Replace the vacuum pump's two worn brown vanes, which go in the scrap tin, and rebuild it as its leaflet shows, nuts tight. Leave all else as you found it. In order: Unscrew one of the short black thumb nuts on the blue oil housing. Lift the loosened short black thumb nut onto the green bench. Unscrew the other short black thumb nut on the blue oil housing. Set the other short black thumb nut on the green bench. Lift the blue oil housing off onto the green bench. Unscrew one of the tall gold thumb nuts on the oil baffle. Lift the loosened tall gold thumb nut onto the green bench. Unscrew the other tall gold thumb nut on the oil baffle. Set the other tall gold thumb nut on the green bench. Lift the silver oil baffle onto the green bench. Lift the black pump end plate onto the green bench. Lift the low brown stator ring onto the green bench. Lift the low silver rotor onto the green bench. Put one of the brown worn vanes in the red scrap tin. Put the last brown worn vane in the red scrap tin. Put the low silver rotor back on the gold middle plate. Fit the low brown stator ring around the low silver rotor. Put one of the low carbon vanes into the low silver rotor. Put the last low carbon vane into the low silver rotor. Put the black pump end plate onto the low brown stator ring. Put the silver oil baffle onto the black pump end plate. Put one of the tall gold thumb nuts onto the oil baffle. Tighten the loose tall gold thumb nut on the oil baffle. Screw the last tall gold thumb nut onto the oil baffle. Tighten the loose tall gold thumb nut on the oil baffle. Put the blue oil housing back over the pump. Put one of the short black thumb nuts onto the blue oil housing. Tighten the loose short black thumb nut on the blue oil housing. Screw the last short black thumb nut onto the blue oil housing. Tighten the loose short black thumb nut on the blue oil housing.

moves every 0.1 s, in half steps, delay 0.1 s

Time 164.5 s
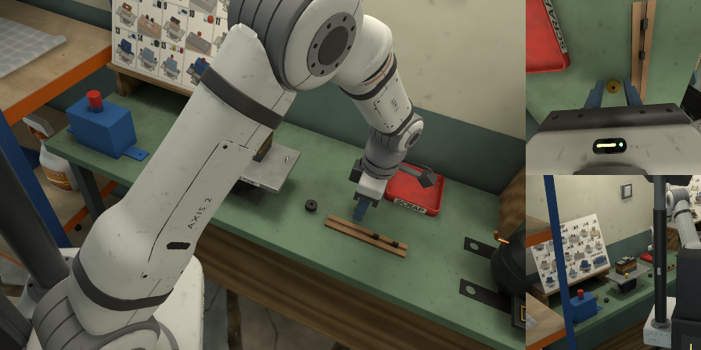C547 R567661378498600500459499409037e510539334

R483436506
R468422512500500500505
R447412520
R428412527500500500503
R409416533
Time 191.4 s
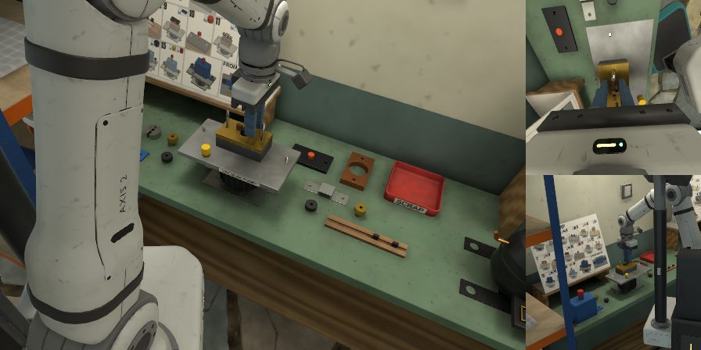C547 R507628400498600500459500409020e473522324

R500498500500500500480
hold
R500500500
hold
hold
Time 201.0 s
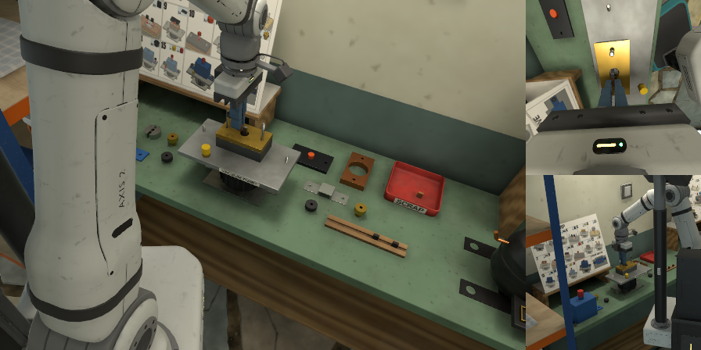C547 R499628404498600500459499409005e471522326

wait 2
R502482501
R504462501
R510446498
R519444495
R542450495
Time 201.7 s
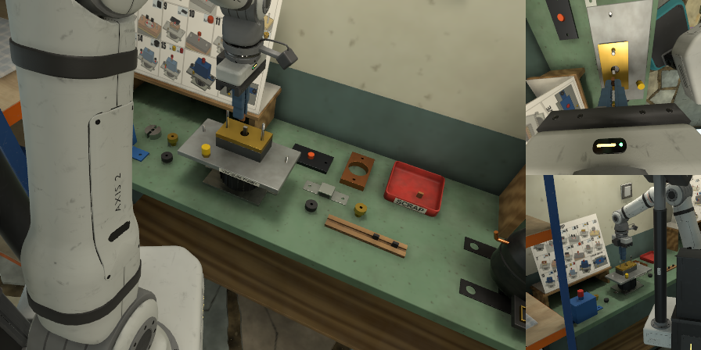C547 R501620404498600500459500409005e470521323

R569462495
R597482494
R617498491
R625512489
R627522488
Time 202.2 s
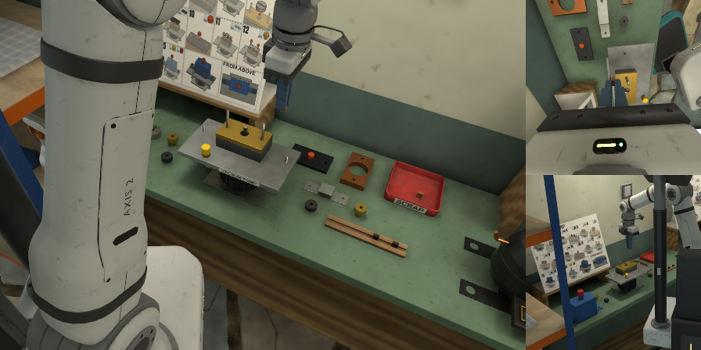C547 R524614402498600500459499409005e476522324

R623528489
R619532490
R618538493
R618544494
R617550497
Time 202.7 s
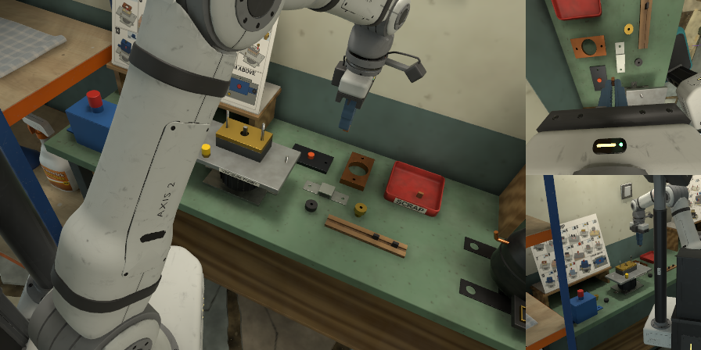C547 R556622399498600500459499409005e493530332

R614554495
R612560494
R610566493
R599570491
R583572493
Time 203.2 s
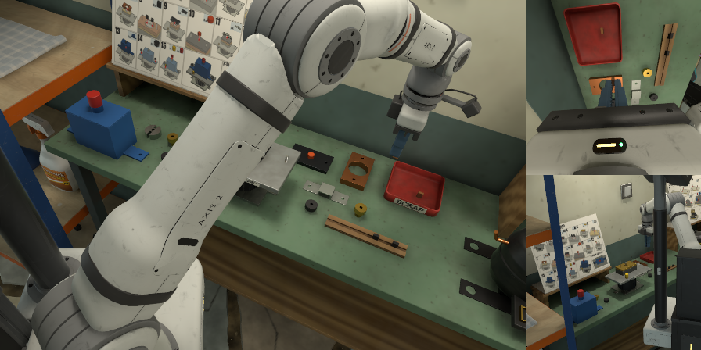C547 R585638397498600500459499409005e513545340

R555570496
R531562498
R513544501
R504528501
R500516502
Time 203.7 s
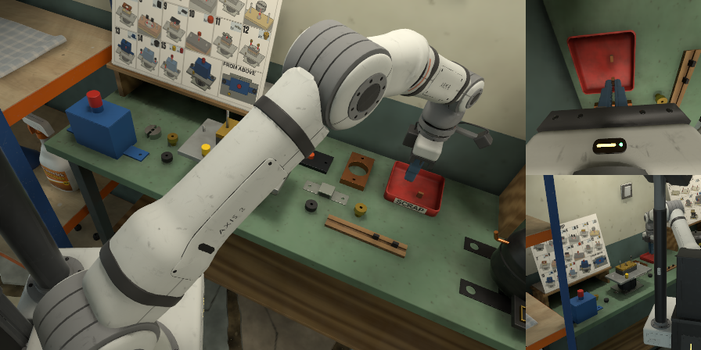C547 R596653396498600500459499409005e525558343

hold
R498502500
hold
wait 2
R500512498
R500526498
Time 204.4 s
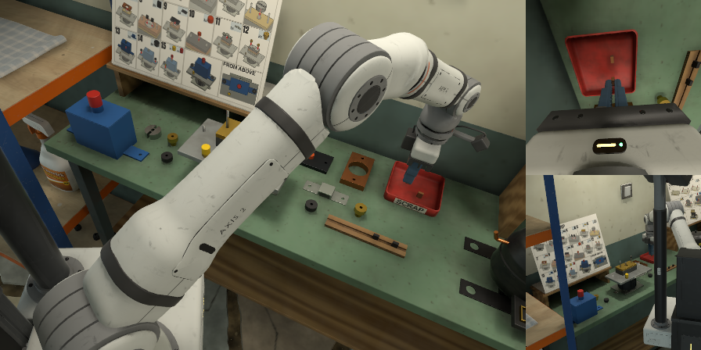C547 R596654396498600500459499409005e525558344

R498532499
R498526500
R498518500
R500510500
hold
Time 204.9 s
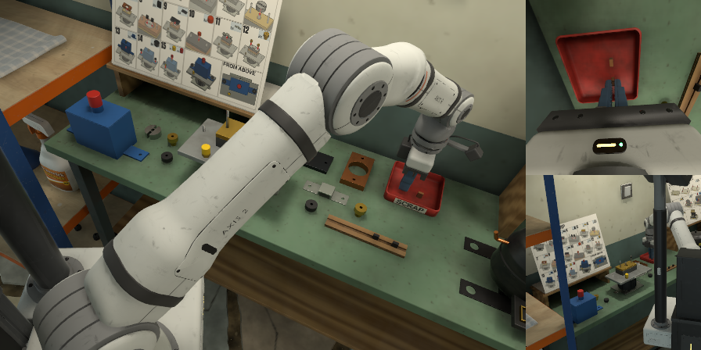C547 R596661396498600500459499409005e526561345

R500500500500498500515
hold
R500500500500500500500
hold
hold
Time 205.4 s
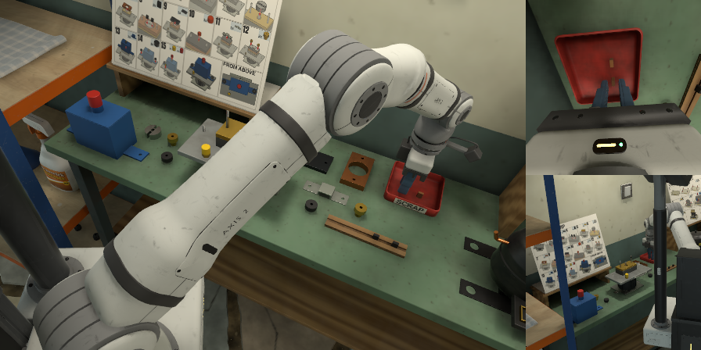C547 R596662396498600500460499408020e526561345

hold
R500482498
R496462499
R483438504500506500505
R464424513500512500507
R436412516500518500500
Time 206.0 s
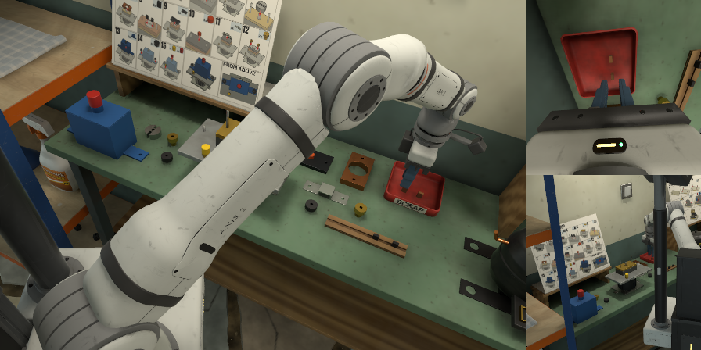C547 R595654397498600500458500409020e524557344

R412408518500524500508
R396418522500530500500
R390432530500534500503
R384446532500534502500
R378454531500536502504
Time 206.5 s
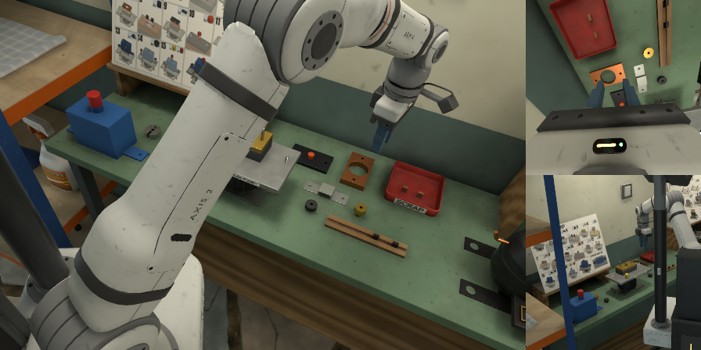C547 R572633402499600501438500421033e507540340

R374460532500536502500
R373462535498536500503
R376468534498536500500
R378474531500538502503
R379480527500538502500
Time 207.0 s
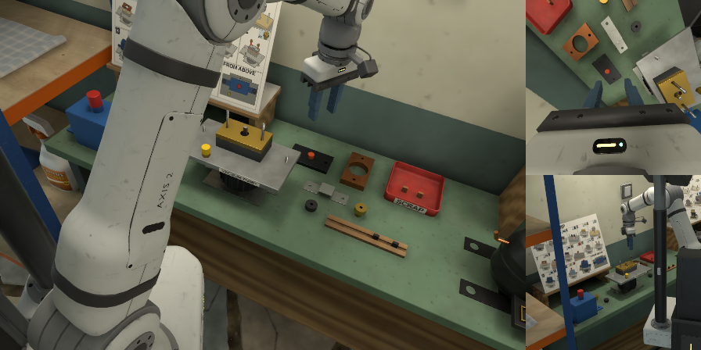C547 R539622409500600501416500446040e488530337

R376482525500538502503
R373488528500538502500
R372494531500538502503
R374502532500538502500
R374508532500538502503
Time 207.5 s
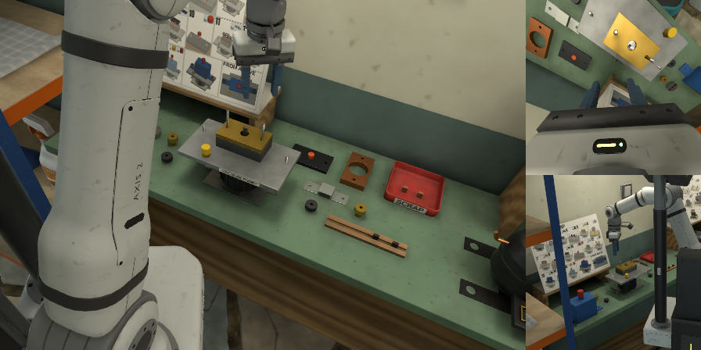C547 R506618416500600502402500478049e474526335

R373514535500536502500
R373522537500536502500
R375532536500536502500
R380542533500536500500
R387558527500534500500
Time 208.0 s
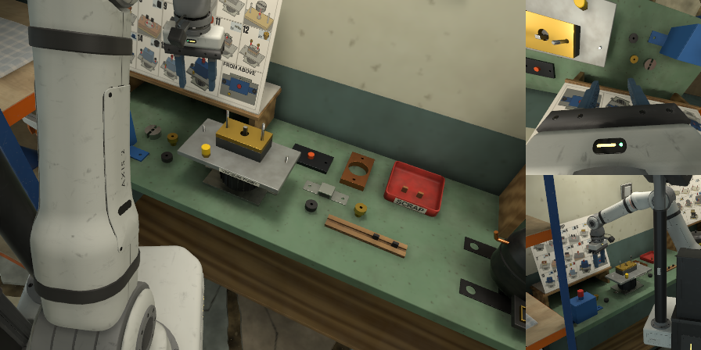C547 R472623424500600502401500512052e463527340

R396578522500532502505
R414596518500526502500
R434604515500520502500
R460600512500512502497
R482584509
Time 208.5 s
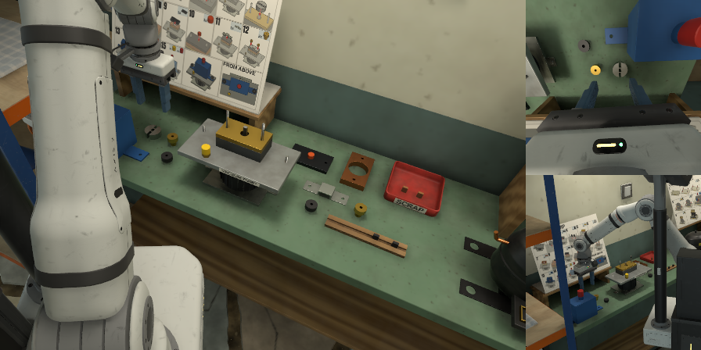C547 R446644430501600501407500537057e454535353

R497558505
R500534502
R502516501
R500506502
R500502502500502500500
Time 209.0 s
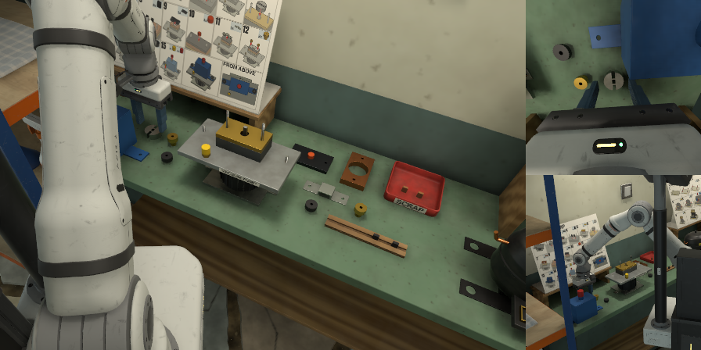C547 R444658431500600501408500539054e452541360

R500500500
hold
hold
R500514500
R500528500
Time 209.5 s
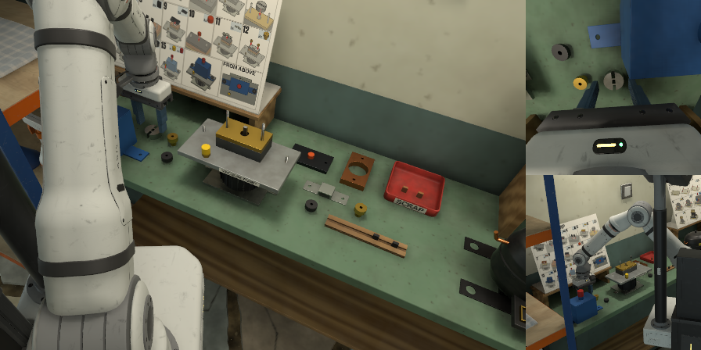C547 R444658431500600502408500540054e452541360

R500528498
R500516498
R500508498
hold
hold
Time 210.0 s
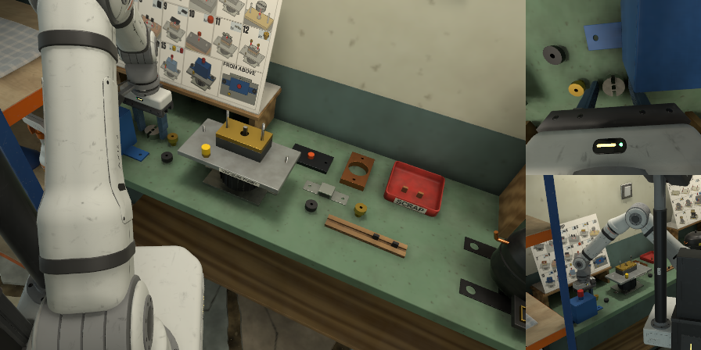C547 R443664431500600501408500540054e452543362

R500498500500500500478
hold
hold
hold
hold
hold
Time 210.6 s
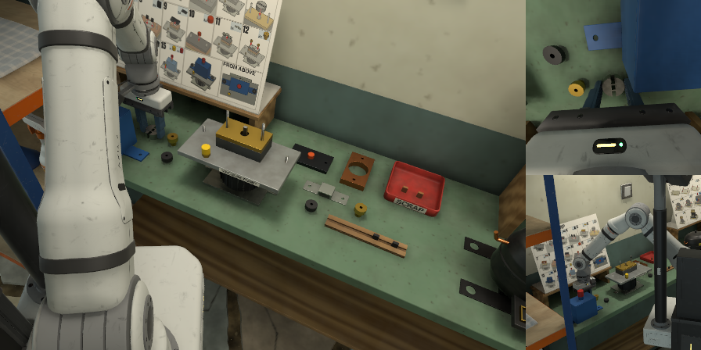C547 R443664431500600501408500540039e452543362

hold
R500500500500500500492
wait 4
R500482500
R501462498500498500500
R509438496500492500500
R520422491500484500500
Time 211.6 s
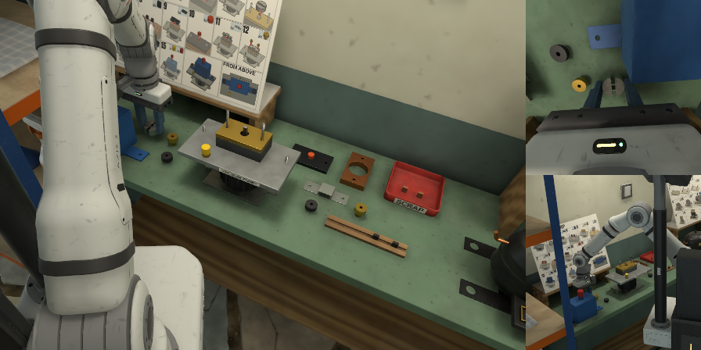C547 R444658431500600501408500539039e452542361

R535404483500472500500
R547394474500460500500
R563400463500450500500
R575410456500440500500
R584420450500434498500
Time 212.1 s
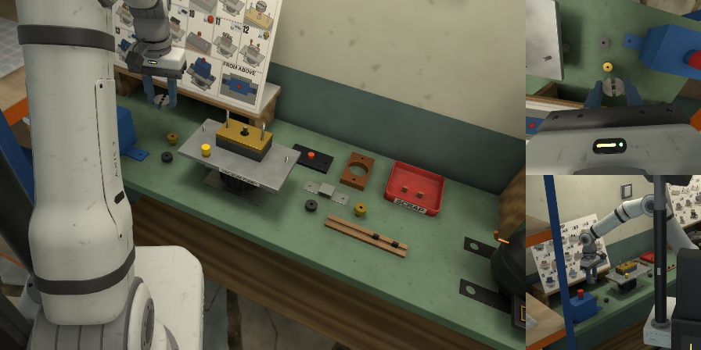C547 R457634424499600502400499506039e457531346

R590428448500428498500
R598442448500424498500
R602454447498422499500
R604466447500420498500
R604476447500420498500
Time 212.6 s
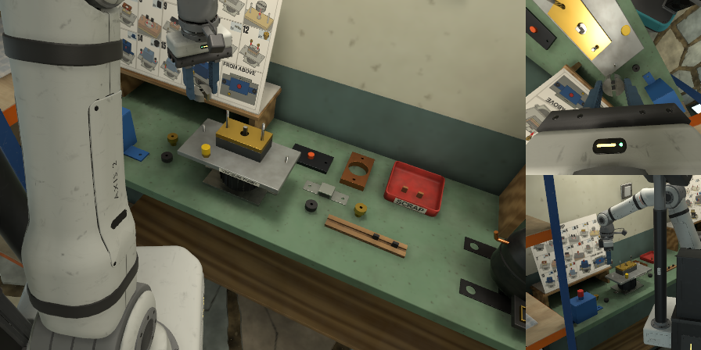C547 R483617412498600501419499442039e465522329

R592494448500430498500
R575512454500444498500
R550530469500462498500
R529540484500478500500
R513538495
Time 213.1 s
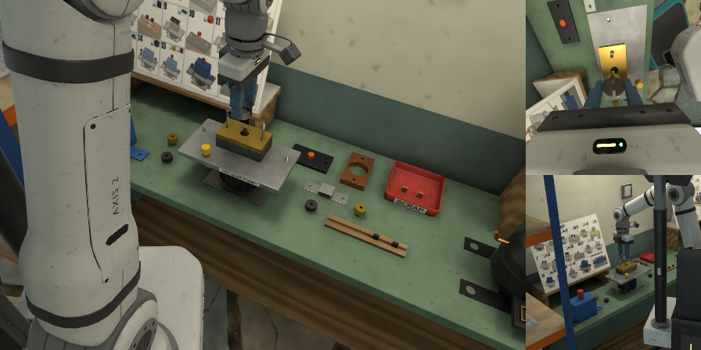C547 R502620402499600501458500409039e470520321

R505528497
R501514498
hold
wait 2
R502498500
hold
